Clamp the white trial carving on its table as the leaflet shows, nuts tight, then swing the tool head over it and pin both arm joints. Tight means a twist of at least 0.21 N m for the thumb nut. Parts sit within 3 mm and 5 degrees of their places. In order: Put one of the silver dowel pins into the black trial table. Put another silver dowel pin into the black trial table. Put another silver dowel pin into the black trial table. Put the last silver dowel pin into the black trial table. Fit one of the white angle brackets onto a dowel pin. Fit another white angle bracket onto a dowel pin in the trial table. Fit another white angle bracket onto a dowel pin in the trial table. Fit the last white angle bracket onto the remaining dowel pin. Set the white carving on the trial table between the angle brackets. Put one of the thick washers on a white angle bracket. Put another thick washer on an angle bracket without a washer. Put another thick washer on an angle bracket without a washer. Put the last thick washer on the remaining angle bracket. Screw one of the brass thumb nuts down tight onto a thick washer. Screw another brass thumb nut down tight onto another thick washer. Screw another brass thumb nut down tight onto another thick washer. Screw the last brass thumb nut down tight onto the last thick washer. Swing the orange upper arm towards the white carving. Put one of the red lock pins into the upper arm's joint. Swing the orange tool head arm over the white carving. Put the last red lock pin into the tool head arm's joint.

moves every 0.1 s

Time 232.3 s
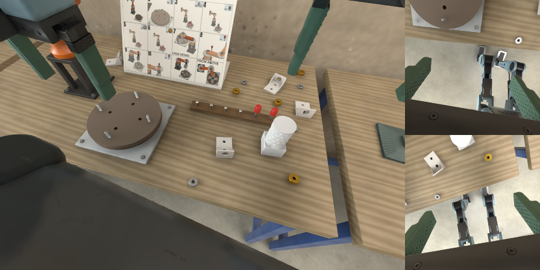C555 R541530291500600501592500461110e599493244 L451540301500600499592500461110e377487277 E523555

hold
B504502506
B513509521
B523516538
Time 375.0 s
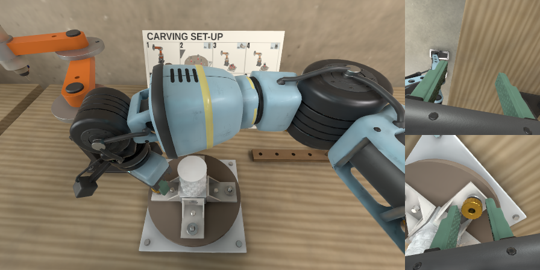C550 R472594290514599500411513544037e541536294 L379564259500600500502500600068e356526187 E500550

R500500500493449500500
R500500500492449500500
R500500500492449500500
R500500500493449500500
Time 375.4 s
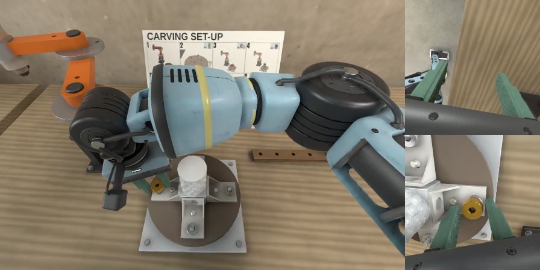C550 R472594290515599500407514467037e541537294 L379564259500600500502500600068e356526187 E500550

R500500500493449500500
R500500500492449500500
R500500500492449500500
R500500500493449501500
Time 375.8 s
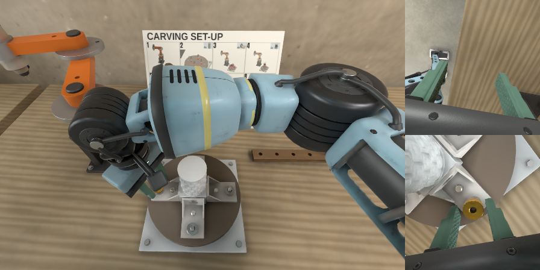C550 R472594290515599500457507410037e541538294 L379564259500600500502500600068e356526187 E500550

R500500500493449501500
R500500500493450500500
R500500500492450500500
R500500500492449500500
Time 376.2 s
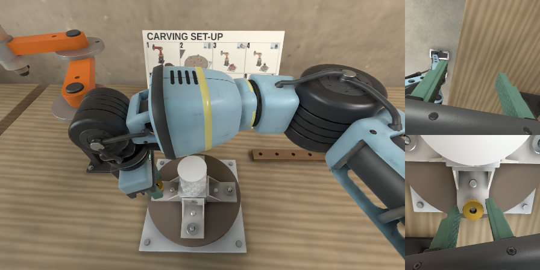C550 R472594290515599500532496405037e541538294 L379564259500600500502500600068e356526187 E500550

R500500500493449500500
R500500500493449500500
R500500500493449500500
R500500500493449500500
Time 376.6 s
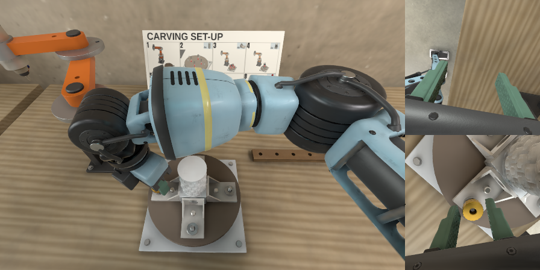C550 R472594290515599501589487457037e541538294 L379564259500600500502500600068e356526187 E500550

R500500500492449500500
R500500500492450500500
R500500500493450500500
R500500500493449500500
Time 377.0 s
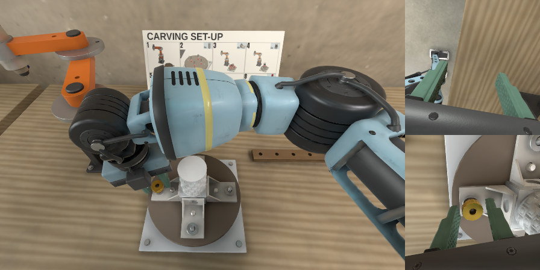C550 R472594290514599501593486533037e541538294 L379564259500600500502500600068e356526187 E500550

R500500500492449500500
R500500500492449500500
R500500500493449500500
R500500500495461500500
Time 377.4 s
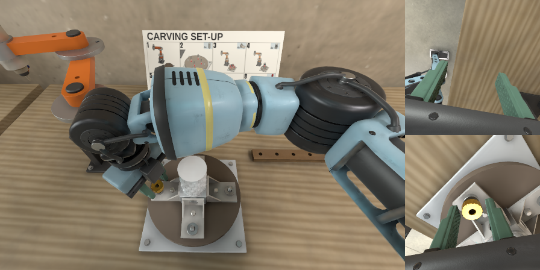C550 R472594290514599501543493590037e541539294 L379564259500600500502500600068e356526187 E500550

R500500500497482500500
hold
R500500500500500500500
hold
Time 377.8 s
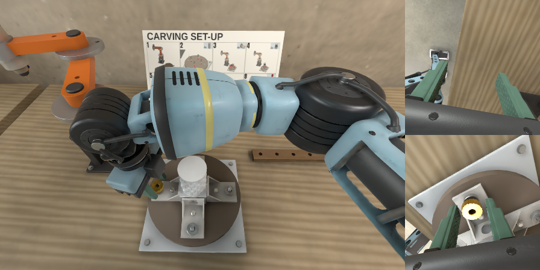C550 R472594290514599501527495596037e541539294 L379564259500600500502500600068e356526187 E500550

R500500500500500500463
hold
hold
hold
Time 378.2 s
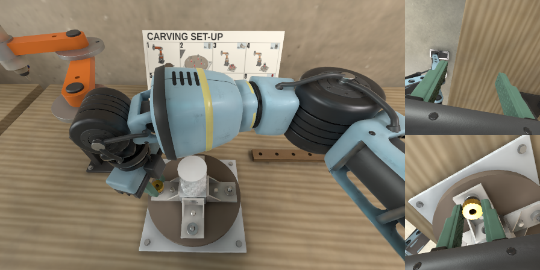C550 R472594290514599500527496596026e541539294 L379564259500600500502500600068e356526187 E500550

R500500501502512500500
R500500501505533500500
R500500501508547500500
R500500501509551499500
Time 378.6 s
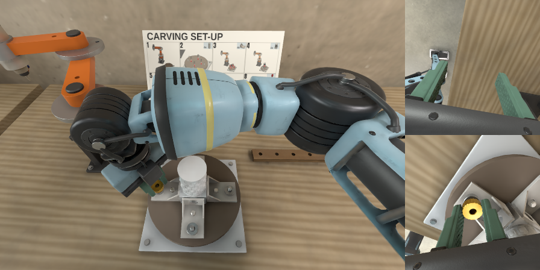C550 R472594290514599500572490569026e542539294 L379564259500600500502500600068e356526187 E500550

R500500501508552499500
R500500501508552499500
R500500501508552499500
R500500501509552499500
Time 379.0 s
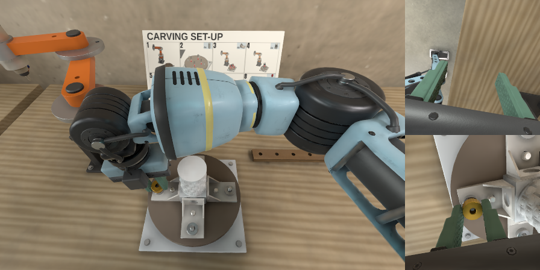C550 R472594290514599500599486496027e541539294 L379564259500600500502500600068e356526187 E500550

R500500501508552499500e499495500
R500500500508552499500
R500500500508552499500
R500501500508552499500
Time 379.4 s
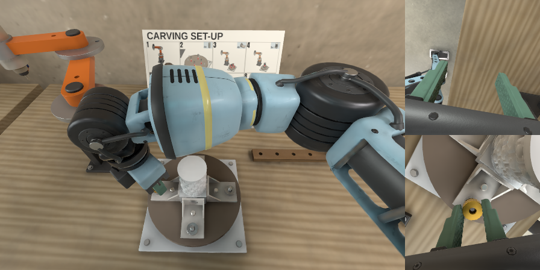C550 R472593290515599501566491425026e541537294 L379564259500600500502500600068e356526187 E500550

R500501500508552500500
R500501501508552500500
R500500501507552500500
R499500501507552500500
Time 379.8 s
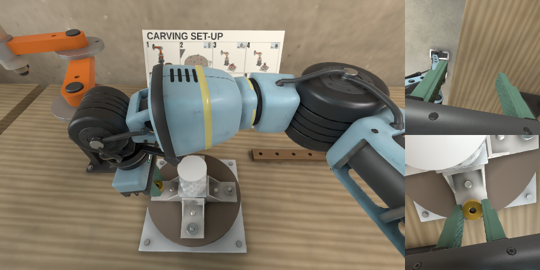C550 R472593290515599499492500400026e541537294 L379564259500600500502500600068e356526187 E500550

R499501501508552500500
R499501501509552499500
R500501501509552499500
R500500501509551499500
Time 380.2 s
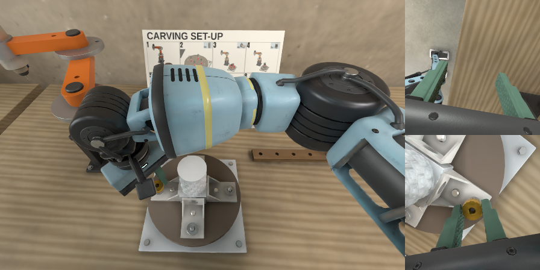C550 R472594290514599499424510436026e541537294 L379564259500600500502500600068e356526187 E500550

R500500501509551499500
R500500501509552499500
R500500501508552499500
R500500501508552499500
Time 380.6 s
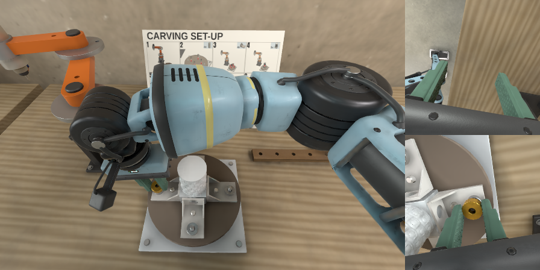C550 R472594290514599499401514510027e542537294 L379564259500600500502500600068e356526187 E500550

R500500501508552499500
R500501501508552499500
R500501501508552499500
R500501501508552499500
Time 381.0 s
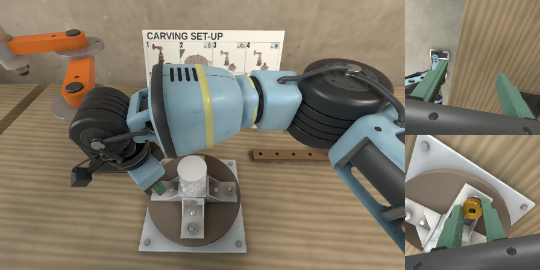C550 R472594290514599500439508579026e541536294 L379564259500600500502500600068e356526187 E500550

R500501501506540500500
R500501501503519500500
hold
hold
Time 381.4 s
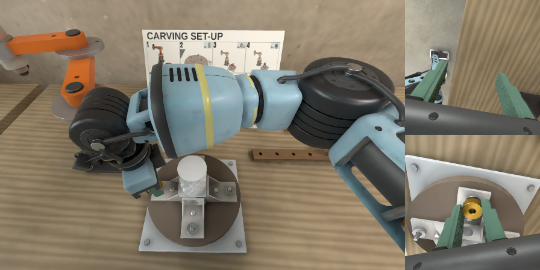C550 R472594290514599501462505592026e541536294 L379564259500600500502500600068e356526187 E500550

R500500501500500500511
hold
hold
hold
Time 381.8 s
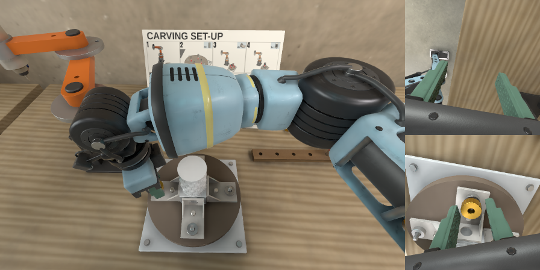C550 R472594290514599501462505593037e541536294 L379564259500600500502500600068e356526187 E500550

R500500499499496500500
R500500499497478500500
R500500500494459500500
R500500500493451500500
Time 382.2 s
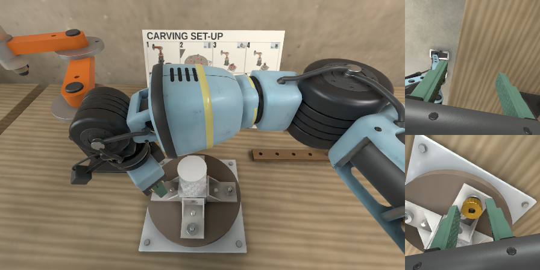C550 R472594290514599500428510569037e541536294 L379564259500600500502500600068e356526187 E500550

R500500500493449500500
R500500500493449500500
R500500500492449500500
R500500500492449500500
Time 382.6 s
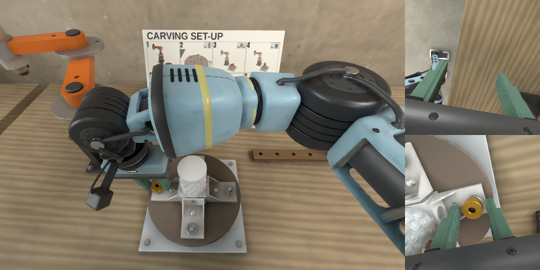C550 R472594290515599500401515497037e541537294 L379564259500600500502500600068e356526187 E500550

R500500500493449500500
R500500500493449501500
R500501500492449500500
R500501500492449500500
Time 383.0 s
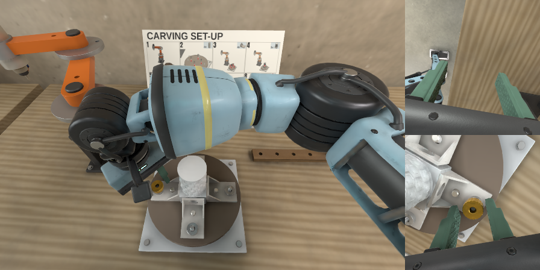C550 R472594290515599500432510427037e541537294 L379564259500600500502500600068e356526187 E500550

R500500500493449500500
R500500500493449500500
R500500500493449500500
R500500500492450500500
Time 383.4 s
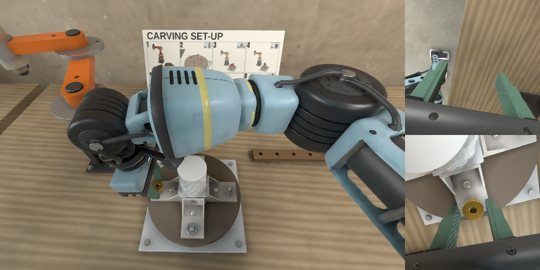C550 R472594290515599501503500400037e541538294 L379564259500600500502500600068e356526187 E500550

R500500500492450500500
R500500500492449501500
R500500500493449501500
R500500500493449500500
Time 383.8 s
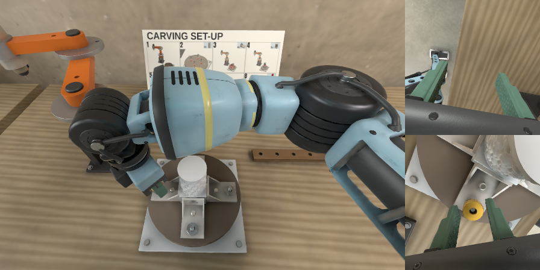C550 R472594290515599501572490431037e541538294 L379564259500600500502500600068e356526187 E500550

R500500500493449500500
R500500500492449500500
R500500500492449500500
R500500500493449500500
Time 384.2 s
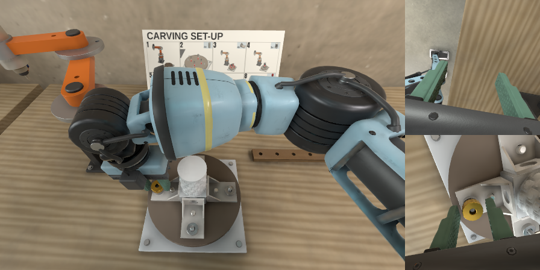C550 R472594290515599501599485503037e541538294 L379564259500600500502500600068e356526187 E500550

R500500500493449500500
R500500500493449500500
R500500500492449500500
R500500500492449500500
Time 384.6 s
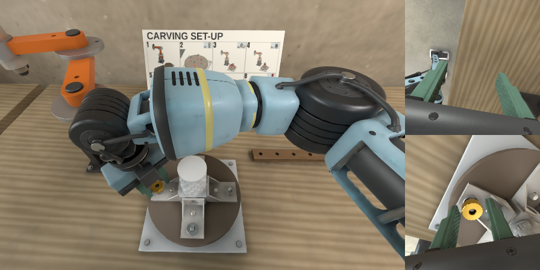C550 R472594290514599501568490573037e541539294 L379564259500600500502500600068e356526187 E500550

R500500500493453500500
R500500500496471500500
R500500500499490500500
hold
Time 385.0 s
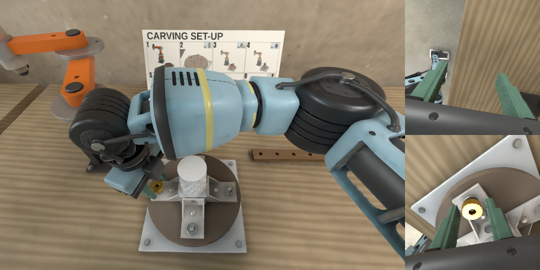C550 R472594290514599501537494593037e541539294 L379564259500600500502500600068e356526187 E500550

hold
R500500500500500500463
hold
hold
hold
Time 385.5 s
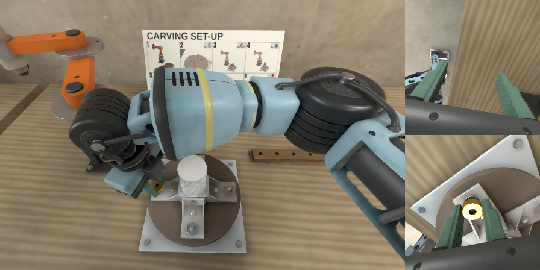C550 R472594290514599501537494593026e541539294 L379564259500600500502500600068e356526187 E500550

R500499501501504500500
R500500501503522500500
R500500501506541500500
R500500501508549499500
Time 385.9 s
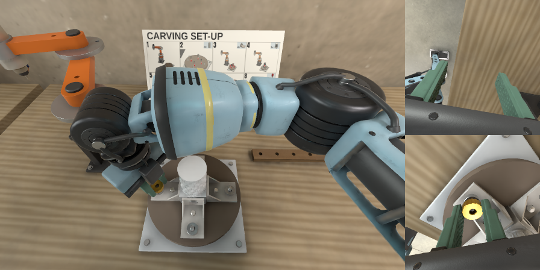C550 R472594290514599500565491575026e542539294 L379564259500600500502500600068e356526187 E500550

R500500501509551499500e497494499
R500500501509551499500
R500500501508551499500
R500500501508551499500
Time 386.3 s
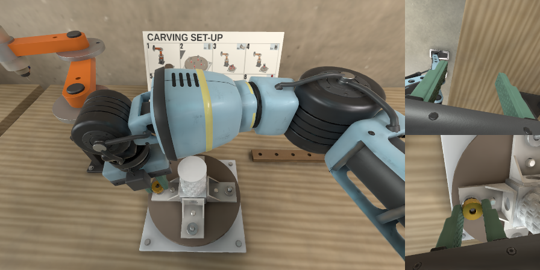C550 R472595290514599500599486507027e541539294 L379565260500600500502500600068e356526188 E500550

R500500501508551499500
R500500500508551499500
R500500500508551500500
R500500500508550500500
